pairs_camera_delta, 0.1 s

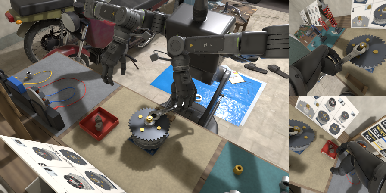R -112 -78 832, 0 71 70, -59 57 -57, 59, tips 15 10 124, 24 83 125, 6 84 125, -10 40 66, -21 39 59. L 117 36 798, -14 75 65, -34 -65 68, 16, tips 14 -31 124, 21 -62 125, 4 -61 125, -13 -58 122, -28 -59 110. Base. Camera 713, 0 -71 -70

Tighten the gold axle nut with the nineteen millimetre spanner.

R: thumb thumb_x=+0 thumb_y=-1 thumb_z=+0 index index_x=+0 index_y=+0 index_z=+0 ring ring_x=+0 ring_y=+0 ring_z=+0 little little_x=+0 little_y=+0 little_z=+0 | L: position x=+6 y=+9 z=-10 rotation rx=+0.0 ry=+4.4 rz=+4.2 grip=-15 thumb thumb_x=+0 thumb_y=-13 thumb_z=-3 index index_x=+0 index_y=+7 index_z=-2 middle middle_x=-1 middle_y=+2 middle_z=-1 ring ring_x=+0 ring_y=+3 ring_z=-1 | base forward=+0 left=+0 turn_left=+0.0
